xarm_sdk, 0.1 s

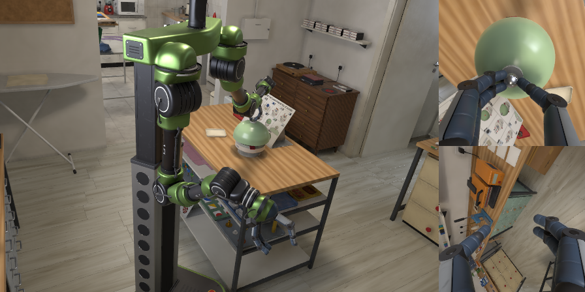R 503 -363 384, 61 -12 -78, -79 0 -62, 72, tips 0 -45 145, 12 44 147, -12 44 147. L 70 819 243, 7 1 -100, -97 -23 -7, 16, tips 0 17 145, 12 -16 146, -12 -15 146. Base. Camera 578 -1159 1093, -30 83 -47, 92 38 9
right.set_servo_cartesian([503.2, -363.1, 384.3, -141.5, -5.8, -94.3])
right.set_gripper_position(484)
right.move_thumb(0.0, -45.0, 145.3)
right.move_index(11.5, 44.2, 146.6)
right.move_middle(-11.5, 43.8, 146.9)
left.set_servo_cartesian([70.3, 819.1, 243.2, -176.0, -0.2, -76.6])
left.set_gripper_position(107)
left.move_thumb(0.0, 17.2, 145.1)
left.move_index(11.5, -16.2, 146.2)
left.move_middle(-11.5, -15.2, 146.3)
base.move(0.0, 0.0, 0.0)

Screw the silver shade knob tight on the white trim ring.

right.set_servo_cartesian([503.2, -362.9, 384.4, -141.5, -5.7, -94.3])
right.set_gripper_position(485)
right.move_thumb(0.0, -45.2, 145.3)
right.move_index(11.5, 44.2, 146.5)
right.move_middle(-11.5, 44.2, 146.9)
left.set_servo_cartesian([70.6, 819.3, 243.0, -176.1, -0.2, -84.2])
left.set_gripper_position(0)
left.move_thumb(0.0, -8.3, 131.4)
left.move_index(11.5, 3.9, 137.2)
left.move_middle(-11.5, 5.5, 136.7)
base.move(-0.1, 0.0, 0.0)
